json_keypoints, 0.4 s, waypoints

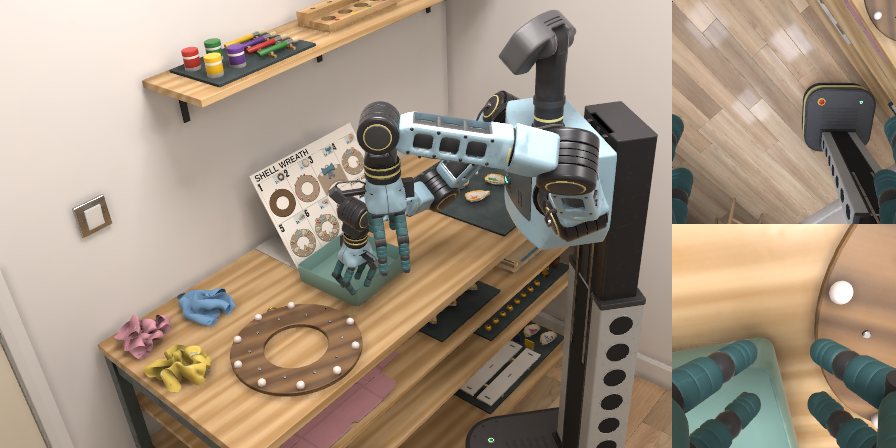R 494 -120 103, 8 -11 -99, 84 55 1, 30, tips 18 -23 131, 19 23 131, -19 23 131, -19 -23 131. L 452 358 524, 0 0 -100, 0 -100 0, 112, tips 19 66 131, 19 -66 131, -19 -66 131, -19 66 131. Base. Camera 566 1429 1242, -2 -85 -53, -99 9 -10
{"right": {"points": [484.2, -107.1, 221.6, 473.6, -133.6, 102.4, 515.2, -106.5, 103.0], "thumb": [18.4, -22.9, 130.7], "index": [18.6, 22.9, 131.1], "middle": [-18.6, 22.7, 131.0], "ring": [-18.6, -22.9, 131.1]}, "left": {"points": [452.0, 358.0, 644.3, 451.7, 291.8, 524.5, 451.7, 423.5, 524.1], "thumb": [18.6, 66.1, 131.0], "index": [18.6, -66.1, 131.0], "middle": [-18.6, -66.1, 131.0], "ring": [-18.6, 66.1, 131.0]}, "base": [0.0, 0.0, 0.000]}

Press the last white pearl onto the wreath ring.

{"right": {"points": [435.1, -260.9, 220.9, 412.6, -282.0, 102.2, 462.2, -273.7, 102.0], "index": [18.6, 23.1, 131.1], "middle": [-18.6, 22.3, 131.3], "ring": [-18.6, -23.0, 131.5]}, "left": {"points": [451.9, 357.5, 644.3, 451.6, 291.5, 524.4, 451.6, 423.2, 524.2]}, "base": [0.0, 0.1, 0.000]}
